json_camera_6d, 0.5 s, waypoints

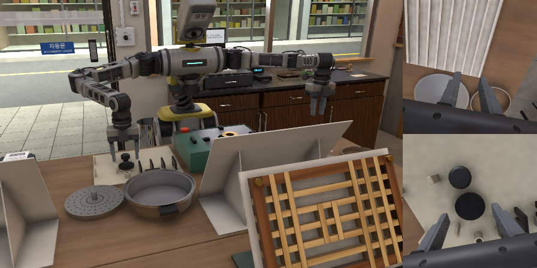R -282 85 1221, 1 93 36, 97 -9 21, 72. L 480 -92 1358, 1 93 36, 95 -11 28, 30. Base. Camera 564, -1 -93 -36
{"right": {"position": [-0.282, 0.085, 1.221], "rotation": [-0.228, -0.352, 0.908, 0.974, -0.090, 0.209], "gripper": 0.072}, "left": {"position": [0.480, -0.092, 1.358], "rotation": [-0.301, -0.337, 0.892, 0.954, -0.113, 0.279], "gripper": 0.030}, "base": [0.000, 0.000, 0.000]}

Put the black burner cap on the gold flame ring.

{"right": {"position": [-0.282, 0.111, 1.231], "rotation": [-0.219, -0.353, 0.909, 0.976, -0.087, 0.201], "gripper": 0.072}, "left": {"position": [0.480, -0.092, 1.358], "rotation": [-0.301, -0.337, 0.892, 0.954, -0.113, 0.279], "gripper": 0.030}, "base": [0.000, 0.000, 0.000]}
